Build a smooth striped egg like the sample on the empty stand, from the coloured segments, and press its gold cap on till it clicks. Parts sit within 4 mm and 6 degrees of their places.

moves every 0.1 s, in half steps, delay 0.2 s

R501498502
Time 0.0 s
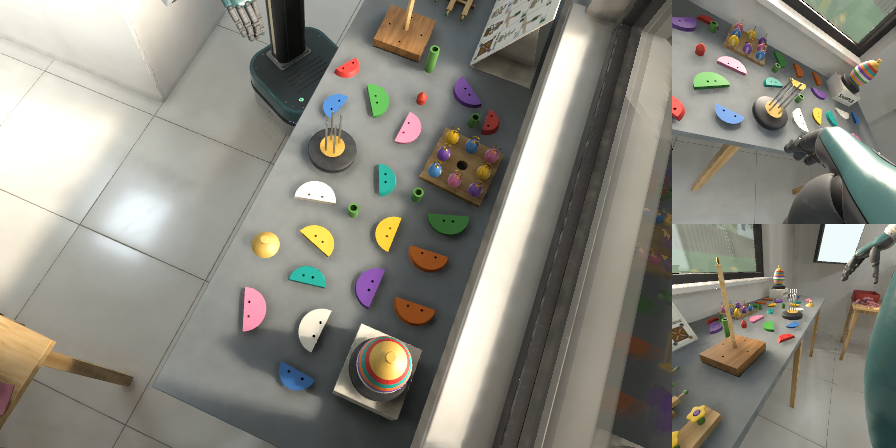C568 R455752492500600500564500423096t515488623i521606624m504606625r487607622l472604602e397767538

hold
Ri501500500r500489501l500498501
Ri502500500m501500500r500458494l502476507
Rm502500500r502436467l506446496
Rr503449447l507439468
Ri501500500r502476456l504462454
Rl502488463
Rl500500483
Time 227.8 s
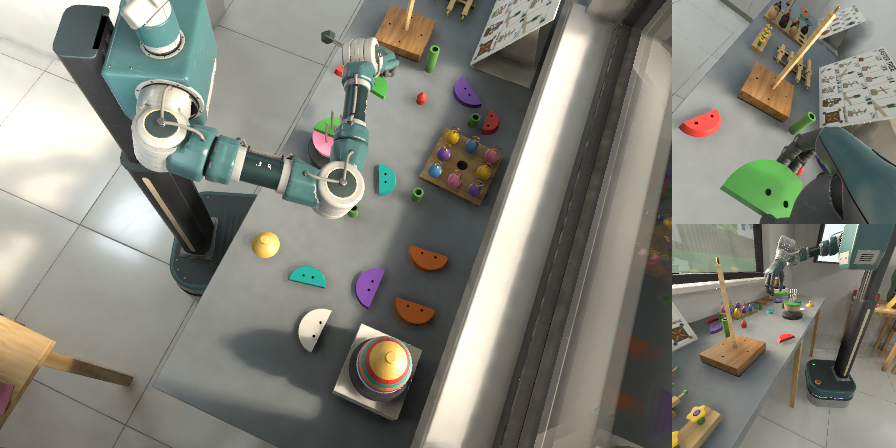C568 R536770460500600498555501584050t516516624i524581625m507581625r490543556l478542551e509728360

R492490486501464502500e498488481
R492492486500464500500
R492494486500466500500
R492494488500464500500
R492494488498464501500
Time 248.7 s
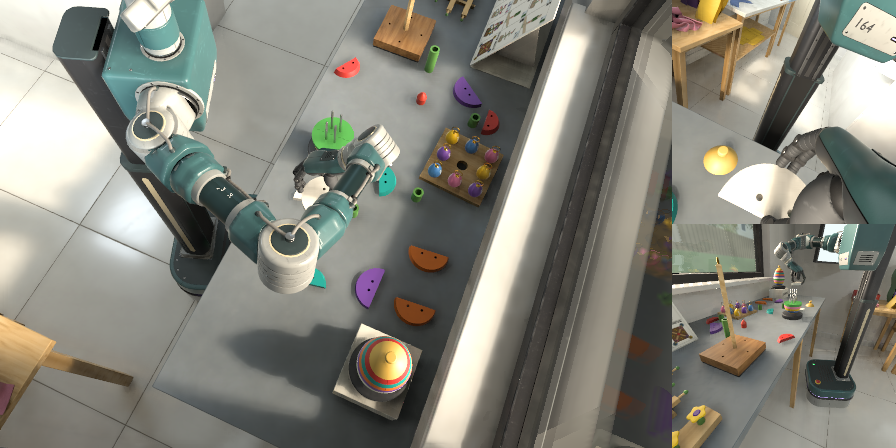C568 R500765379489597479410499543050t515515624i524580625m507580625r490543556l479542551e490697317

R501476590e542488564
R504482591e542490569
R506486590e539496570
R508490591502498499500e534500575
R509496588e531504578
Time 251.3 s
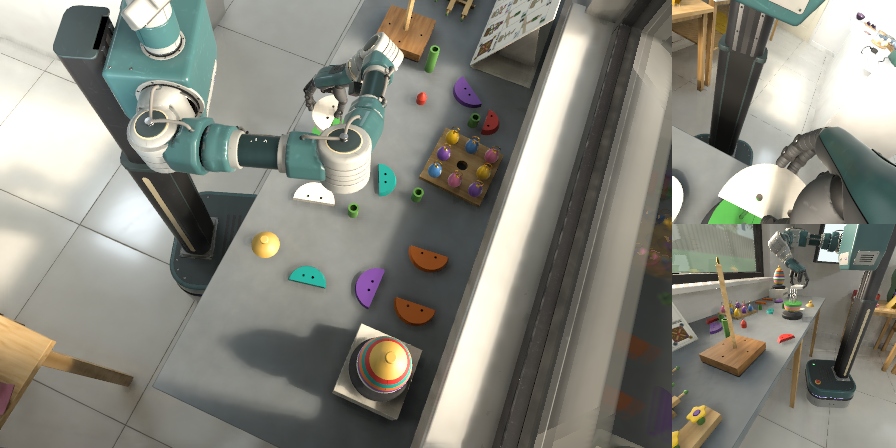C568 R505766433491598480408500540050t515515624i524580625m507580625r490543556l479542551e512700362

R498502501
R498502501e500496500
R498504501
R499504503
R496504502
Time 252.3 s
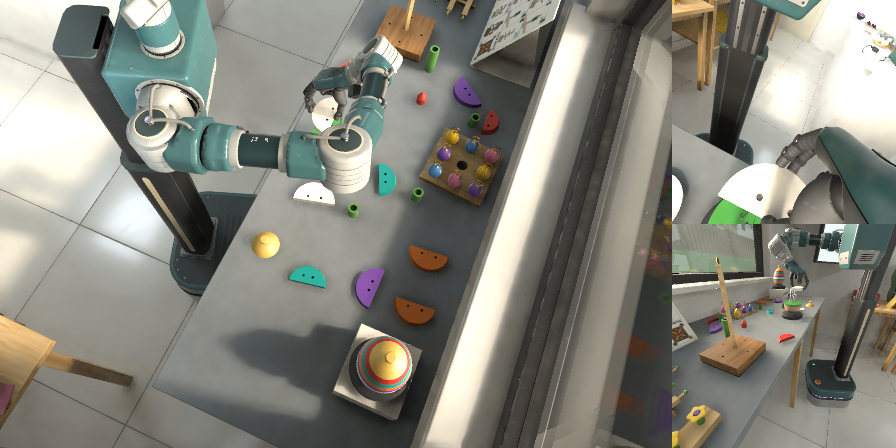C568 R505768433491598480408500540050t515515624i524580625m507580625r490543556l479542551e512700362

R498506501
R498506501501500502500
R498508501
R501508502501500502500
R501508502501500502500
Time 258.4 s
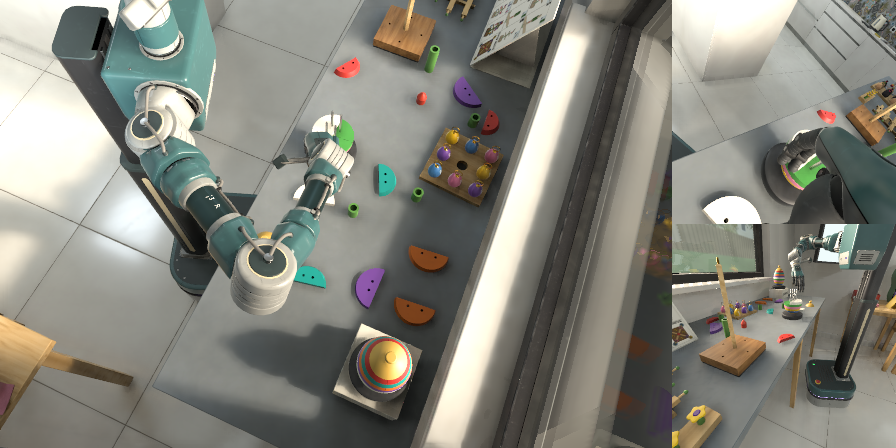C568 R498777400493600499493501600063t515508625i524586626m507586625r490540566l478539560e479698307

R504570494497528493500
R500568496498516495500
R500560500
R499548503
R496534502
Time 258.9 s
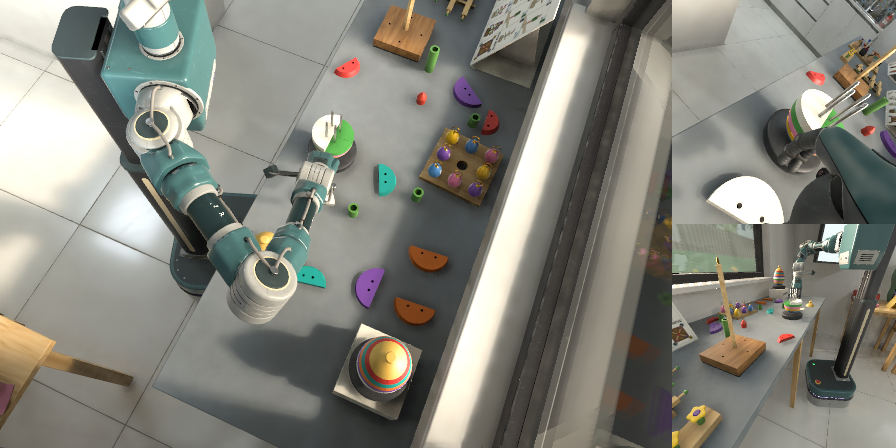C568 R499795398499600497516503599063t515508625i524586626m507586625r490540566l478539560e477708305

R496518502
hold
hold
Rt500497500i500503500m500503500
R499502503
R499506503502502499500
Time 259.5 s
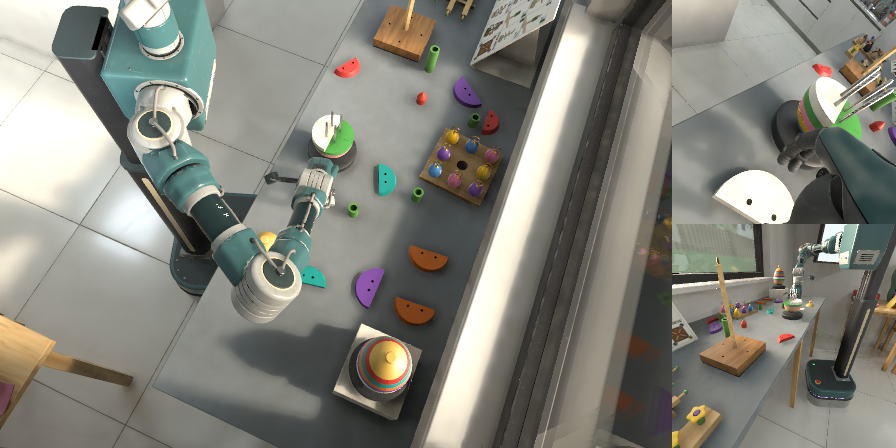C568 R499801398499600497516503599063t515508625i524586626m507586625r490540566l478539560e479713307

R499510503
R499510503
R501510502
R501510502
R497510503
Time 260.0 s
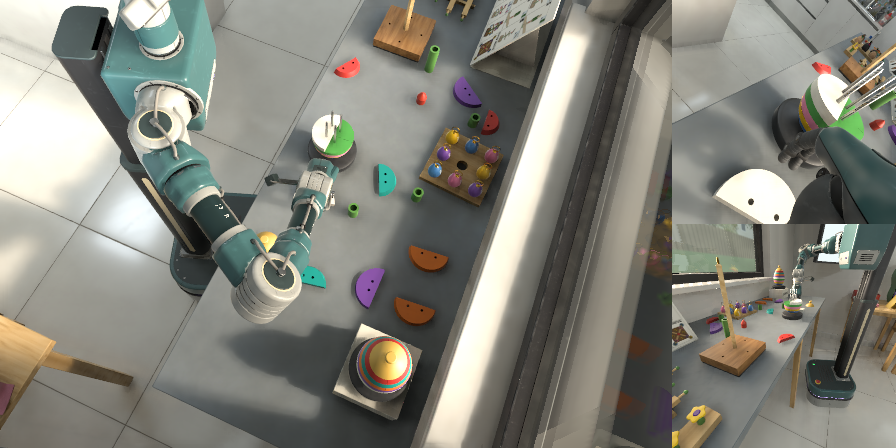C568 R500803398499600498517502599068t515505625i524588626m507589625r490540566l478539560e479714307

R497510503
R499508503
R498510501
R496510502
R496510502
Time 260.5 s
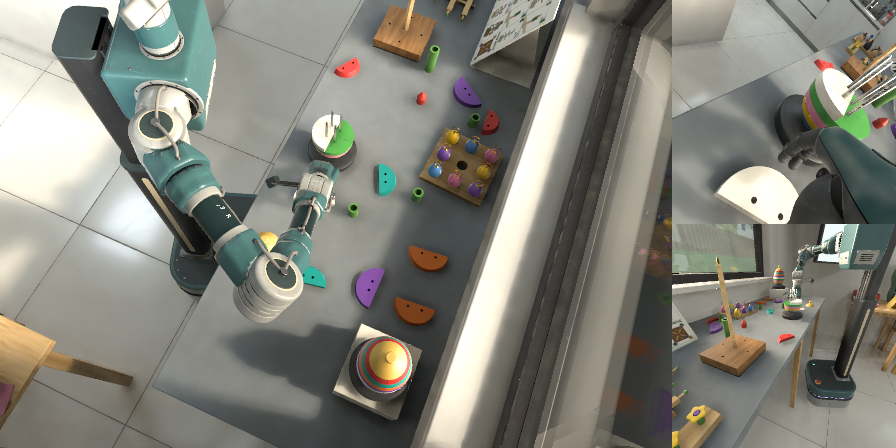C568 R500806398499600498517502599068t515505625i524588626m507589625r490540566l478539560e479716307

R499510503
R499508503
R499506503
R499504503
R496504502
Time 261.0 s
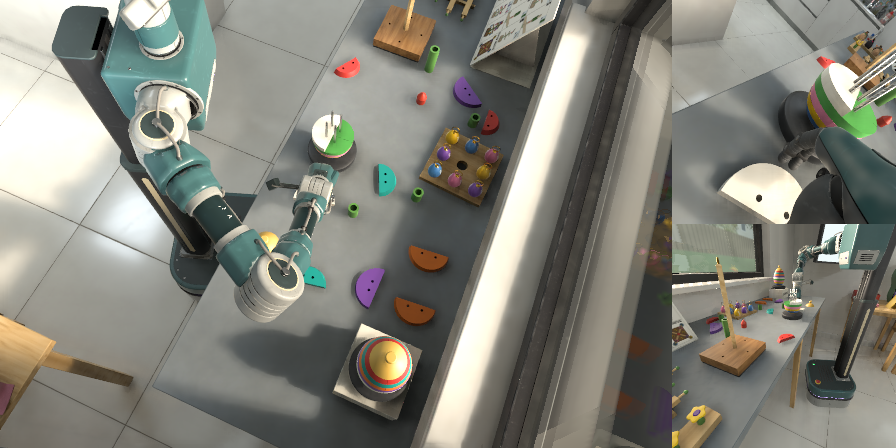C568 R500809398499600498517502599068t515505625i524588626m507589625r490540566l478539560e480717308

hold
R496502502
R499502503
hold
hold
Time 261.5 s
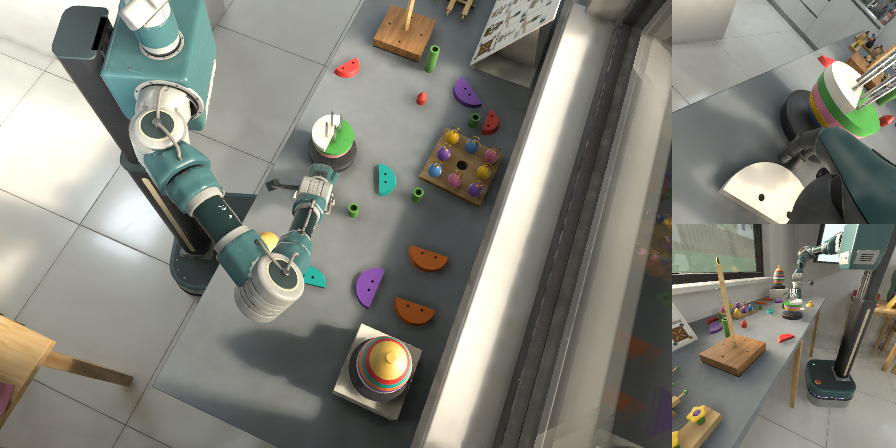C568 R500810398499600498517502599068t515505625i524588626m507589625r490540566l478539560e480718308

hold
Rt500505500i500495500m500494500
Rt500511500i500489500m500489500
Rt500511500i500489500m500489500
Rt500504500i500499500m500499500l501500499
Rt501507499i499498499m500498499r500500498l501500498
Rt501511499i499497500m500496499r500500497l501500497
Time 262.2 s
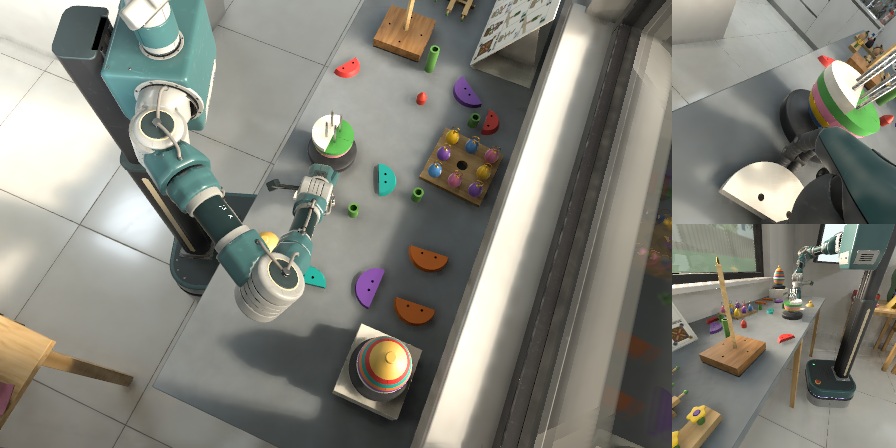C568 R500810398499600498517502599052t515513625i524580626m507580626r490540566l478539560e480718308

Ri499495500
Rt500511499i500493500m499492499r500500497l500500497
Rr500500497
Ri500493499l500500498
Rr500500497l501501498
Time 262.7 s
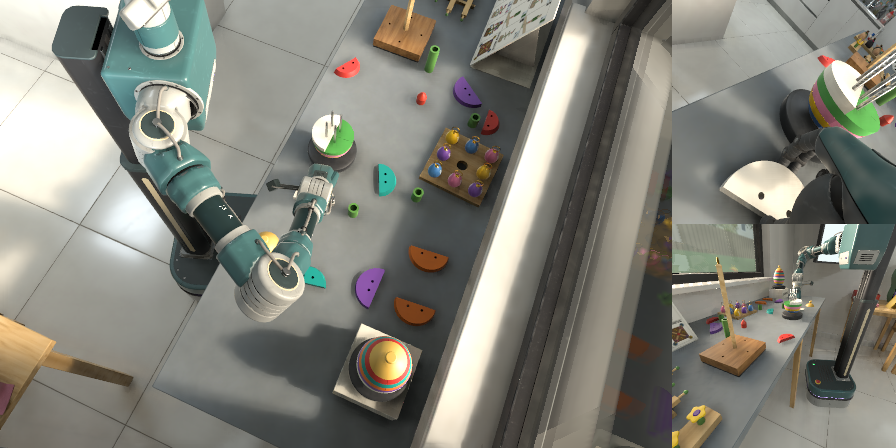C568 R500810398499600498517502599050t515515624i523580626m506580625r490540563l479539556e480718308

hold
Rt500512498r500501497l500501498
hold
hold
Rm500494499r500501498l500501499
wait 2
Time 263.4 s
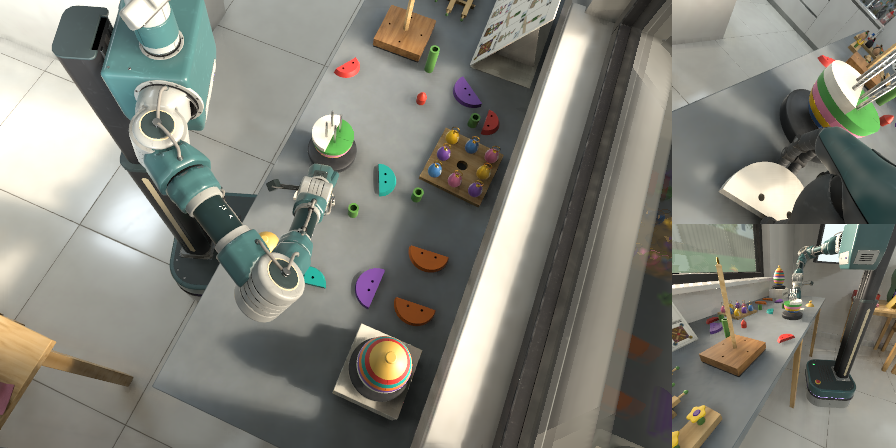C568 R500810398499600498517502599050t515514624i524579625m506579625r490541557l479541552e480718308

Rr499502499l500501499
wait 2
R497486503
R497472503
R499456503
R499442503
R502428504500506500500
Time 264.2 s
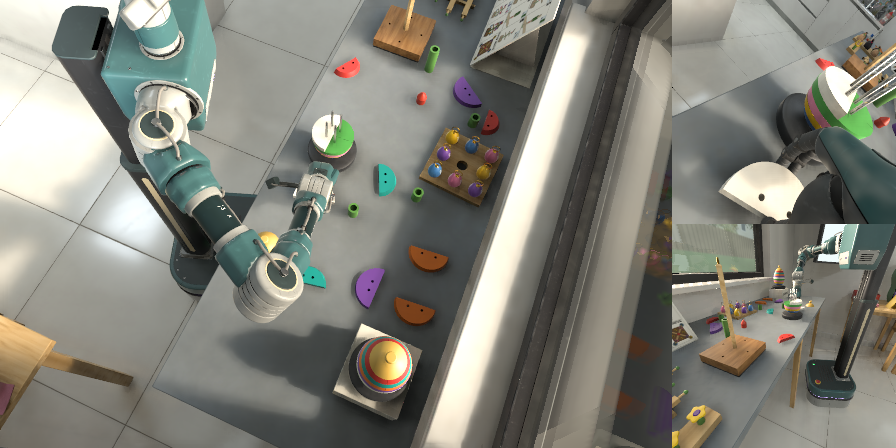C568 R500806398499600498517502599050t515514624i524579625m506579625r490543556l478542551e479717308

R507420501500514500500
R514430498500524500500
R523448496500530500500e481480487
R525456497500534500500
R525456497500534500500
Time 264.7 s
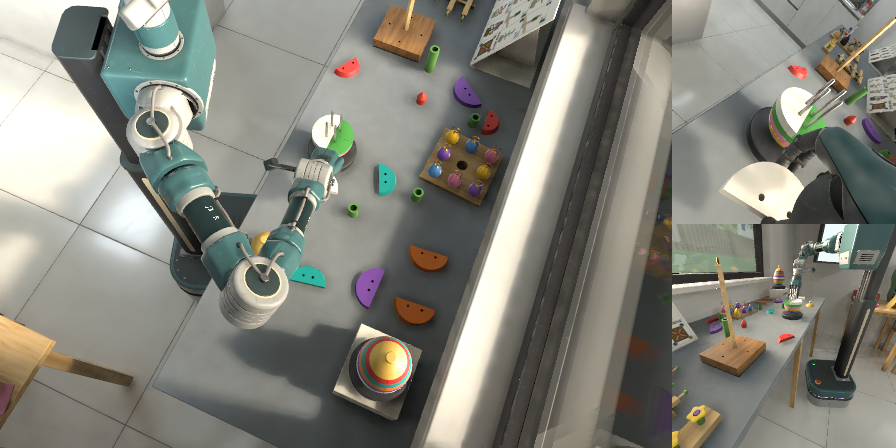C568 R502787398500600499530501595050t515514624i524579625m506579625r490543556l478542551e474709303

R523456498500534500500
R523456498500534500500
R525456497500534500500
R525456497497534499500
R525456497497534499500
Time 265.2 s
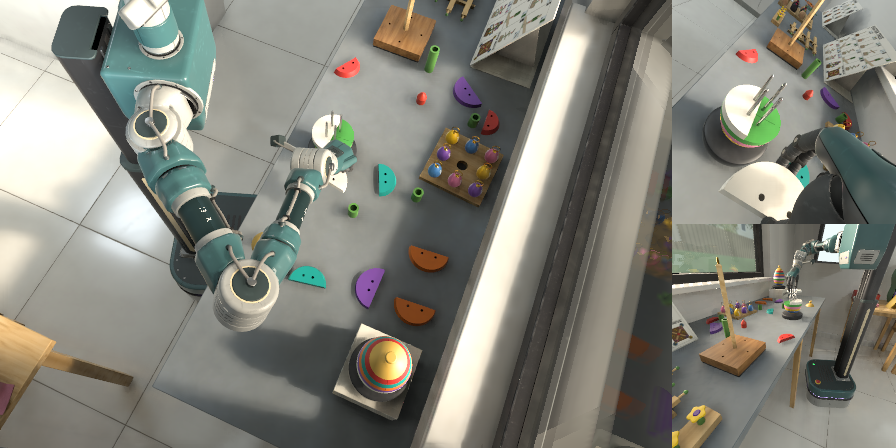C568 R510775396499600499559501581050t515514624i524579625m506579625r490543556l478542551e471706301

R526456499500534500500
R524458500500534500500e510480507
R521460502499534498500e513478509
R518466510499534498500e523482516
R514470516500534500500
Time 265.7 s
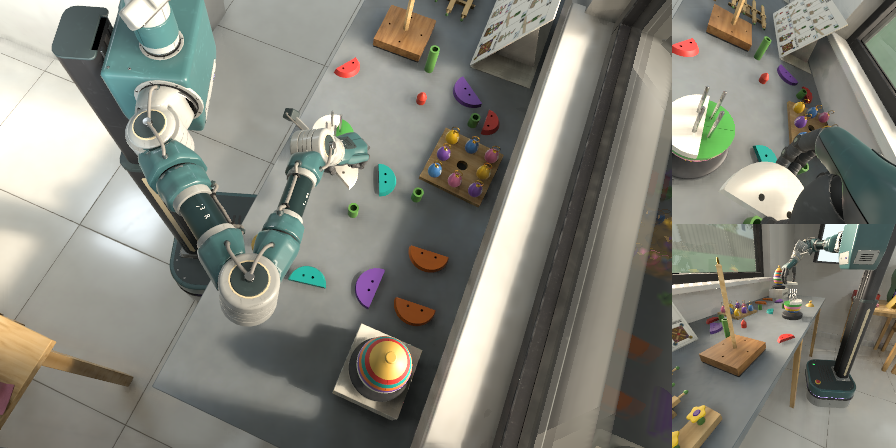C568 R517764395499600499582501558050t515514624i524579625m506579625r490543556l478542551e473702303

R507480525500534500500
R502486532500534500500
R499494540498534501500
R497498546498534501500
R495498546499534498500
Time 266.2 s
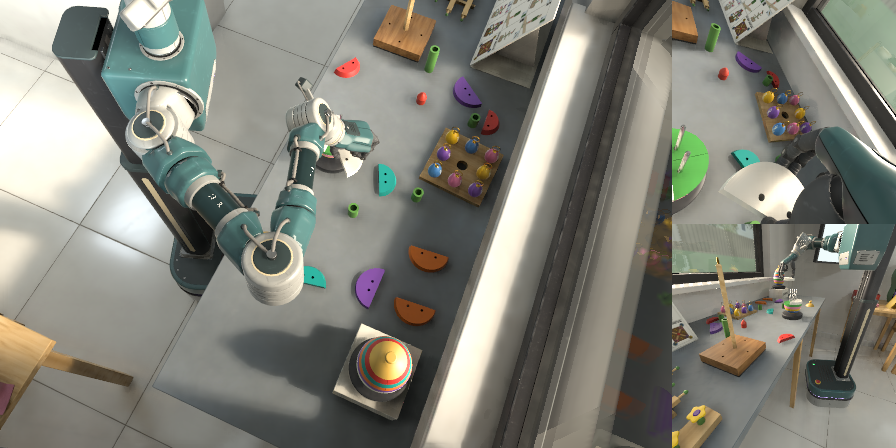C568 R520758401499600500596501528050t514514624i524579625m506579625r490543556l478542551e483698310

R493498547499534498500
R493498547500534500500
R493498547500534500500e547494580
R493498547500534500500e543494579
R493500547500534500500e537498582
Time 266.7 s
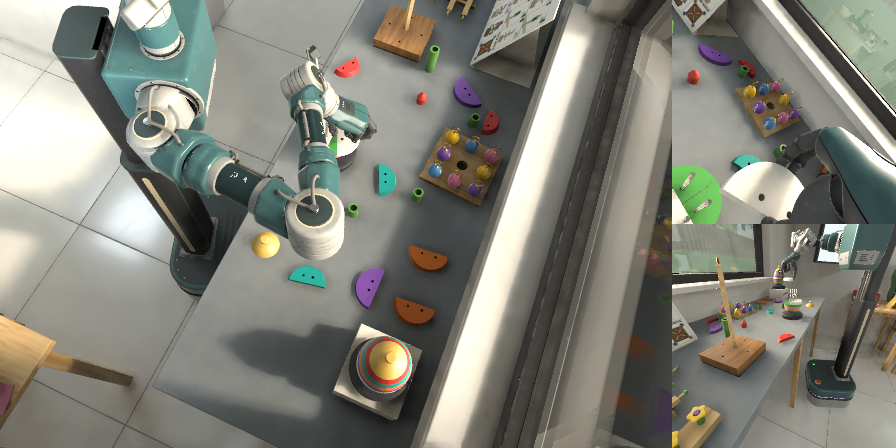C568 R519758413499600500600501496050t514514624i524579625m506579625r490543556l478542551e500698330

R495500546500534500500e530490581
R494502545498534501500e524480581
R495514537497526499500e517492567
R496526526499518498500e512512545
R497532512500510500500e508520523
